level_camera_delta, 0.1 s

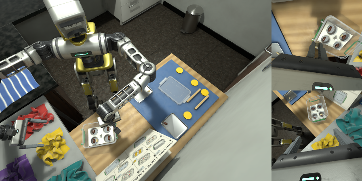R -483 761 144, 70 71 11, 16 0 -99, 110. L -141 831 211, 0 100 1, -92 1 -39, 13. Base. Camera 960, -1 89 45, 100 1 0

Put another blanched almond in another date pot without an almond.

R500500500500500500500 L473501463499517500498 B500500500
